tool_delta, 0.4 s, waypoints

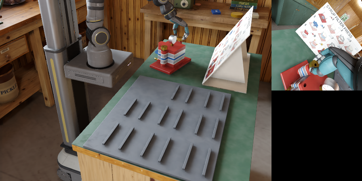R 223 527 1299, 0 100 1, 95 0 -30, 20, tips 13 24 104, 18 56 105, 3 57 104. Base. Camera 657, 0 55 84, 100 1 0

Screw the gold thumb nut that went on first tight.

R498500501500499561486t502516495i499489497m501493498 B500500500
